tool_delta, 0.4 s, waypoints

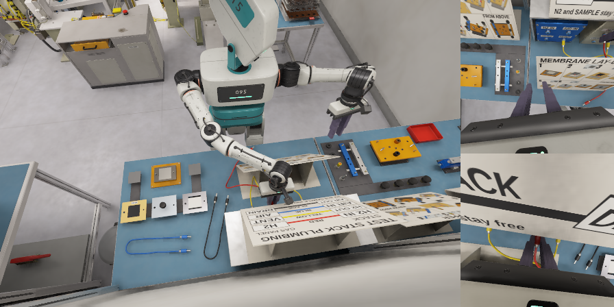R 175 925 234, 2 98 -17, -99 -1 -16, 14. L 437 750 484, 7 98 -20, -94 0 -33, 28. Base. Camera 1060, -1 89 46, 100 1 0

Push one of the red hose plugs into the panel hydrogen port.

R496500501501501500486 L501500501500500500500
